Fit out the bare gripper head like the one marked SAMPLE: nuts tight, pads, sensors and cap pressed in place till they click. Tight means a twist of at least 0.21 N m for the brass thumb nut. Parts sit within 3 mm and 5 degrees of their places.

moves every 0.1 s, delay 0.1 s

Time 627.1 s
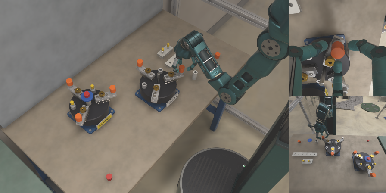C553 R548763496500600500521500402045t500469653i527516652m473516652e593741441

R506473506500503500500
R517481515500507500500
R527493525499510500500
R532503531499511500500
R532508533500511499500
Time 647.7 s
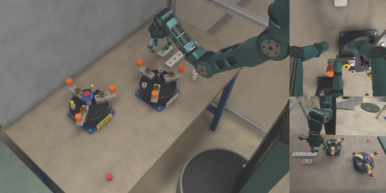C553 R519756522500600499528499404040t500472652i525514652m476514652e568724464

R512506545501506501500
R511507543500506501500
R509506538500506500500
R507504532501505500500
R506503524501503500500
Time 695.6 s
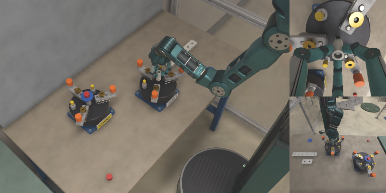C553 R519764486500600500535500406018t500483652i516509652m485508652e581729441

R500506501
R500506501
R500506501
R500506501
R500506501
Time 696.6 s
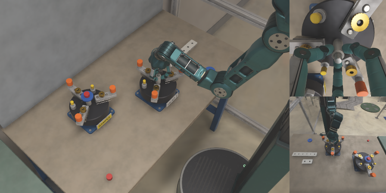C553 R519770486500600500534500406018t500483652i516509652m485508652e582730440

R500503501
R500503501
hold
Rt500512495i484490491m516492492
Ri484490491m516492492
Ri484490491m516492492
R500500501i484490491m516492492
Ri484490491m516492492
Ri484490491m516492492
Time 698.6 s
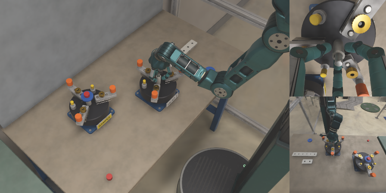C553 R519771486500600500534500406032t500476652i521512652m479512652e582730440

hold
hold
R500496500
R500490500
R500483500
R500479499
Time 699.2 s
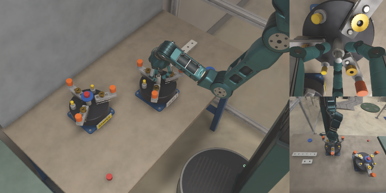C553 R519769486500600500534500406034t500475652i522513652m478513653e582730440

R500478499
R500478499
R501481500
R500486500
R500492500500500500500
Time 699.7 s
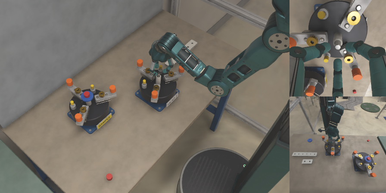C553 R520758486500600500534500406034t500475652i522513652m478513653e579729442

hold
hold
hold
R503500503500501500500t500494500i505503500m495503499
R507499505500502500500t500488500i510506500m490506499
R511498507500503500500t500484500i514508500m486508500
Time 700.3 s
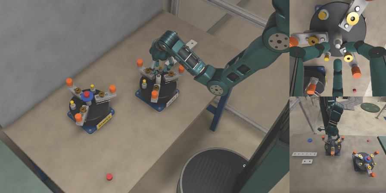C553 R520756487500600500534500406039t500472652i524514652m476514652e579728442

R515497509500505500500t500486500i512507500m488507500
R520496512500507500500
R525496515500508500500m496502500
R532495518500509500500
R537495521500511499500
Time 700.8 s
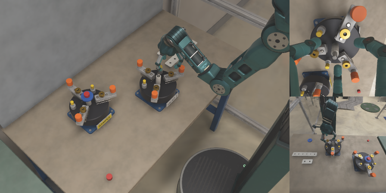C553 R530755493499600500523500403071t500456652i538522652m462522652e582729443

R539495522500512499500
R538496523500512500500
R539500522500512500500
R540503520500512499500
R541507519500512499500
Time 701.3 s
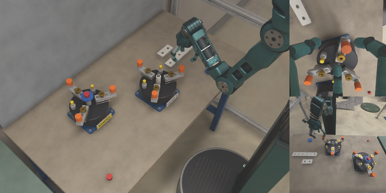C553 R551753504499600500501500400071t500456652i538522652m462522652e589731446

R542510520501511499500
R541514520501511500500
R538516520500511500500
R536518519500511499500
R535518518501510499500
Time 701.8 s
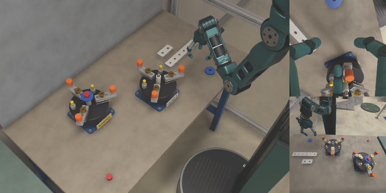C553 R572760515499600499481499402071t500456652i538522652m462522652e597732446

R534521517501510499500
R531526515500509500500
R526532513500508500500
R521536510501506500500
R515535507501504499500
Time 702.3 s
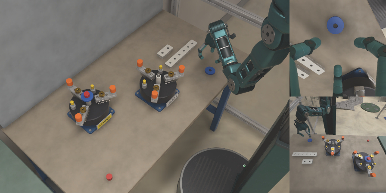C553 R588774523499600499465499406071t500456652i538522652m462522652e601732446

R509531504501503499500
R505525503
R504520501
R502515501500501500500
R501510501
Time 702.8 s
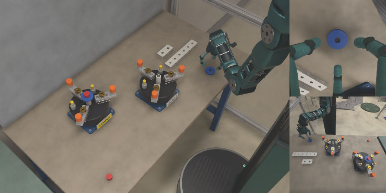C553 R592788525500600500462500408071t500456652i538522652m462522652e603733445

R500505501
hold
hold
hold
R500503500
R500507499
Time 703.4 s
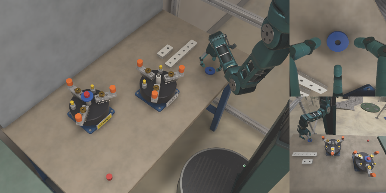C553 R592790525500600500461500408071t500456652i538522652m462522652e603733445

R500511499
R500513499
R500514500
R501514500
R500512500
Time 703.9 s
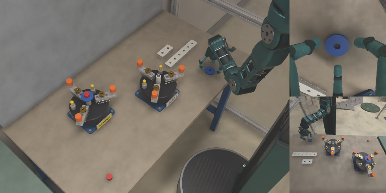C553 R592796525500600500461500408071t500456652i538522652m462522652e603733445

R500508500
R500504500
hold
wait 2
R499501500
hold
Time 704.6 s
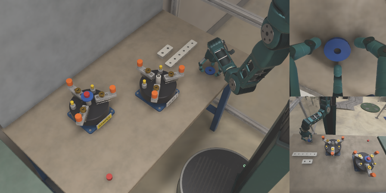C553 R593799525500600500461500408071t500456652i538522652m462522652e603733446

R500501500
R500501500
R500502500
hold
R500501500
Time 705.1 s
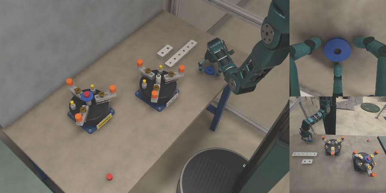C553 R592800525500600500461500408071t500456652i538522652m462522652e603732446

R500501500
hold
R500501500
R500502500
R500500500
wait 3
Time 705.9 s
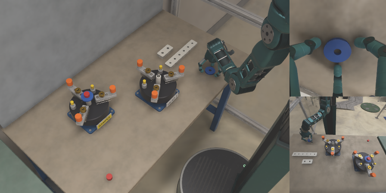C553 R592800525500600500461500408072t500456652i538522652m462522652e603732446

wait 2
Rt500502500i498499500m502499500
Rt500505500i496498500m504498500
hold
Rt500505500i496498500m504498500
Rt500505500i496498500m504498500
Rt500505500i496498500m504498500
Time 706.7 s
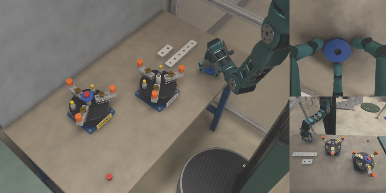C553 R592800525500600500461500408062t500461652i534520652m466520652e603732446

Rt500505500i496498500m504498500
Rt500505500i496498500m504498500
Rt500505500i496498500m504498500
Rt500501500i499499500m501499500
Rt500504498i494496498m506496498
Rt500509497i488493496m512493496
Rt500512496i486492495m514492495
Rt500511497
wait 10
R500499500
R500497500
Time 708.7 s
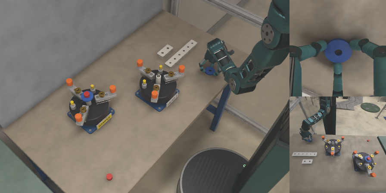C553 R592800525500600500461500408051t500467652i530517652m470517652e603732446

R500495500
R500493500
R500493500
R500493500
hold
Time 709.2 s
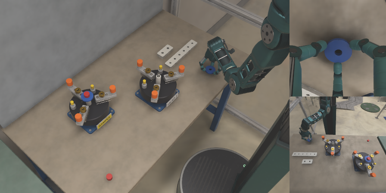C553 R592798525500600500461500408051t500467652i530517652m470517652e603733446

hold
hold
R500496501
R500493500
R499489500
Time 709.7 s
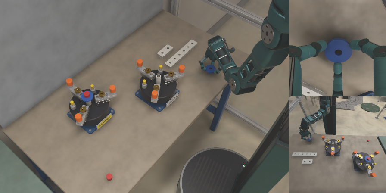C553 R592796525500600500461500408051t500467652i530517652m470517652e603733446

R499486499500499500500
R499479500
R498474499500498500500
R496468498500498500500
R495464497500497500500
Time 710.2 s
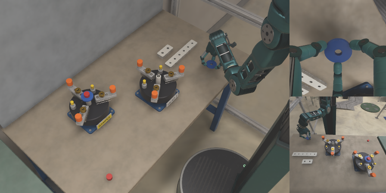C553 R592785525500600500463500407051t500468652i530517652m470517652e603733445

R492463495500496500500
R488465493499495500500
R482468490499494500500
R477471487500493500500
R474475484500492500500
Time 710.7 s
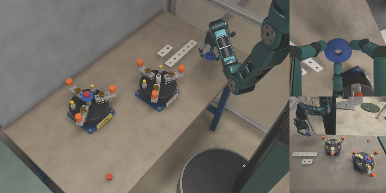C553 R585767521500600501471500404051t500468652i530517652m470517652e601732446

R471478483499492500500
R469481483499492500500
R468483483499491500500
R467484482500491500500
R467485482500491501500
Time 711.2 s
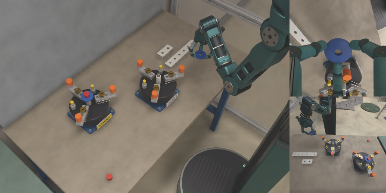C553 R569756512500600500486501401051t500468652i530517652m470517652e597732445

R467489481499491501500
R466492481499490500500
R465495482500490500500
R465497484500490500500
R465500483499491501500
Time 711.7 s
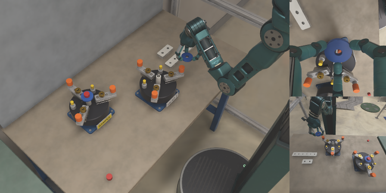C553 R551752502500600501504501400051t500468652i530517652m470517652e591731445

R464500482499491501500
R464500482500490500500
R465500482500490500500
R466500481500490501500
R468500481500491501500
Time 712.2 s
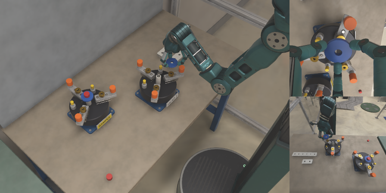C553 R533752493501600501521500402051t500468652i530517652m470517652e584729444

R473505484500492500500
R478511489499493500500
R485514493499496501500
R491513496500498501500
R495511498500498501500
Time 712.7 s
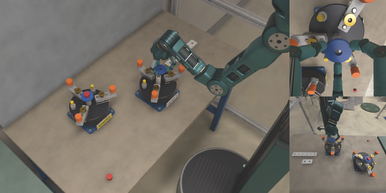C553 R521756486500600500532500405051t500468652i530517652m470517652e579728442

R497508499
R499505499
hold
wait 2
R499500501
R498501502
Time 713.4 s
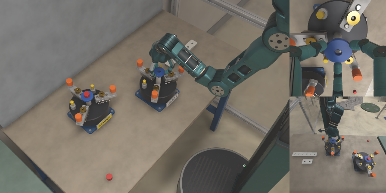C553 R520759486500600500534500406051t500468652i530517652m470517652e580729442

R498502502
R499503501
R500503501
R501503500
R501503500
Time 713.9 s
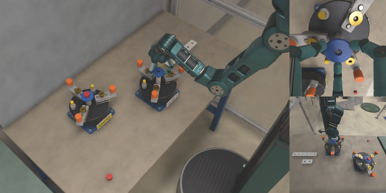C553 R519761486500600500534500406051t500468652i530517652m470517652e579729442

R500504500
R500504500
R500504500
R500506500
R499500500
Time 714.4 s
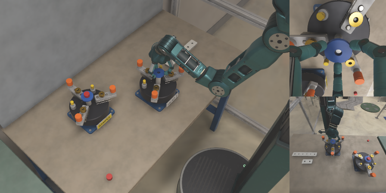C553 R519762486499600500534500406050t500468652i530517652m470517652e580729441

R499497501
hold
hold
hold
hold
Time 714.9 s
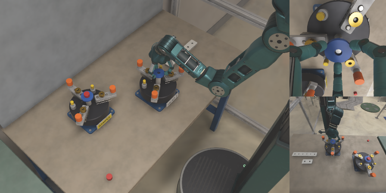C553 R519762486500600500534500406050t500468652i530517652m470517652e580729441

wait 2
R499500500
R499501500
R499503500
R499504500
R499505500
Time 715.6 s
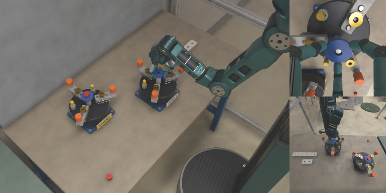C553 R519763486500600500534500406050t500468652i530517652m470517652e580729441

R500505500
R500505501
R500504501
R499504500
R499505500
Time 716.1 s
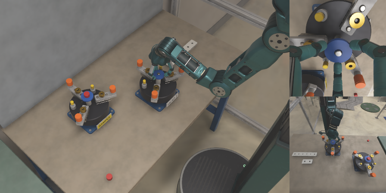C553 R519765486499600500534500406050t500468652i530517652m470517652e581729441

R499505501
R500504501
R500503500
hold
hold
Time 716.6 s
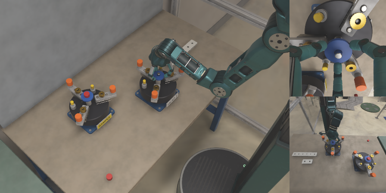C553 R519766486499600500534500406050t500468652i530517652m470517652e581729441

Rt500507498i491494498m509496498
R500502500t500502500i498499500m502499500
Rt500499500i501500500m499500500
Rt500498500i501501500m499501500
Rt500498500i501501500m499501500
Rt500498500i502501500m498501500
Rt500494500i505503500m495503500
R500500500t500494500
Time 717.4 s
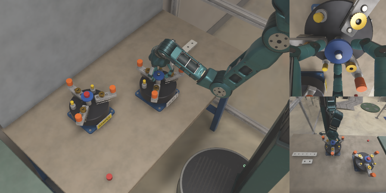C553 R519767486499600500534500406057t500464653i533519652m468519652e582730441

Ri502501500m498501500
Rm499500500
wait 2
R500493500
R500486500
R500479500
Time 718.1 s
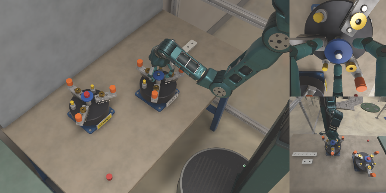C553 R519766486500600500534500406065t500459653i536521652m464521652e581729441

R501476500
R500478500
R500483500
R500491500500500499500
hold
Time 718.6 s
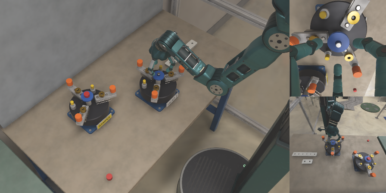C553 R519755486499600500534500406065t500459653i536520652m464521652e578728442

hold
R500500500
Rt500503500i498499500m502499500
R498499497500499500500t500508500i493496500m507496500
R496498493500498500500t500501500i498499500m502499500
R495497488500496500500t500505499i493496499m507496499
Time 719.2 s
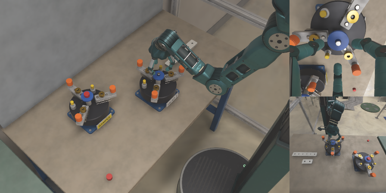C553 R519754485500600500535500406057t500464653i532518652m468519652e577728443

R493497484500495500500t500504500i497498500m503498500
R491496479500493500500i496498500m504498500
R488494474500491500500t500504500i497498500m503498500
R485494468500489500500t500503499i495497499m505497499
R483494464500487500500t500501500i499499500m501499500
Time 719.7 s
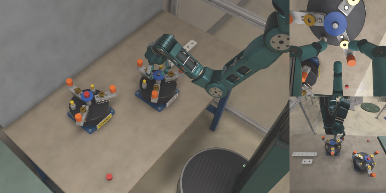C553 R514752475500600501546501411046t500469652i527516652m473516652e576728439

R481495461500487500500t500503499i497498499m503498499
R480496460499488500500t500507498i493496497m507496497
R481498460499488500500t500500501i501501501m499501501
R482499461499489500500
R482499461500489500500
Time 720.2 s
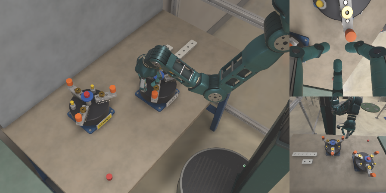C553 R504750454500600501565500424037t500473652i523513651m477513651e572727433

R482500462500489500500t500498500
R482500461499490501500
R481500461499490501500
R481500461499490500500
R481501461500490500500
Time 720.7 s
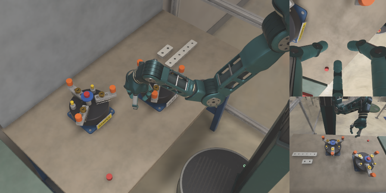C553 R495750433500600501578500438044t500470652i526515653m474515653e567725426

R482502461500490500500
R483502462499490500500
R483502461499490500500
R482502459500490501500
R481502459500490501500
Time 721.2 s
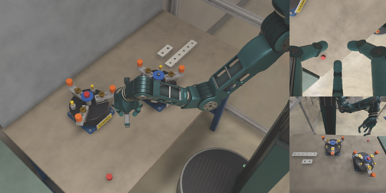C553 R485751413501600500588500453044t500469652i526515653m474515653e561720418

R481502460499490501500
R482501460499491500500
R482501459500491500500
R481501460500490501500
R482502462499490501500
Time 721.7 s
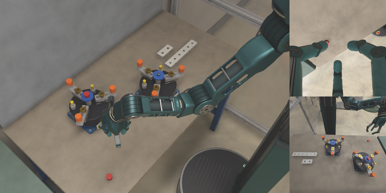C553 R476752391501600501595500470044t500469652i526515653m474515653e553712408

R484502466499491501500
R486501471499493501500
R490500477499494500500
R492500482500495500500
R494500487500497501500
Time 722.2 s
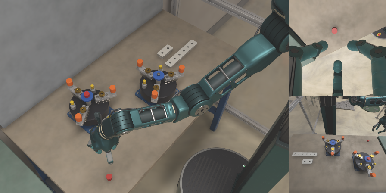C553 R468753375501600500599499483044t500469652i526515653m474515653e546702400

R496500491500498501500
R498500496
hold
hold
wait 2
R500501500
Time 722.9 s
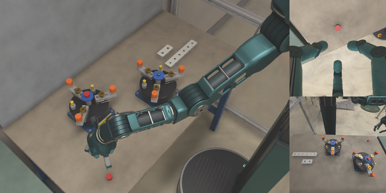C553 R467753372500600500599500486044t500469652i526515653m474515653e544698397

R500506500e500506500
R500513500e500513500
R500520500e500519500
R500524500e500521500
R500526500e500522501
